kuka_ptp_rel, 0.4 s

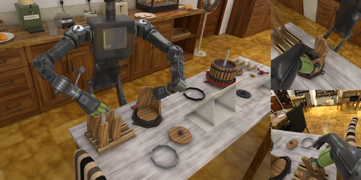R joints 66 51 -57 71 112 -60 8, 589 -229 1051, -20 68 -71, 97 26 -3, 34, tips 15 23 124, 23 71 126, 6 71 125, -10 40 66, -21 39 60. L joints 73 21 -83 51 112 -109 -62, 438 165 929, -53 38 -75, 38 90 19, 8, tips 15 -35 125, 21 -58 122, 4 -57 120, -10 -40 66, -21 -39 60. Torso joints 467. Base. Camera 1362 -444 1679, -75 36 -55, 41 91 4

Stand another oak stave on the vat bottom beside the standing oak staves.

R: GRIP(33.9)
L: PTP_REL {A1 0.05, A2 -0.11, A3 0.04, A4 -0.07, A5 0.00, A6 -0.04, A7 0.07}
L: GRIP(11.6)
L: SET_thumb({thumb_x -0.6, thumb_y 16.8, thumb_z 4.0})
L: SET_index({index_x 0.4, index_y -9.2, index_z 2.4})
L: SET_middle({middle_x 0.0, middle_y -7.5, middle_z 2.5})
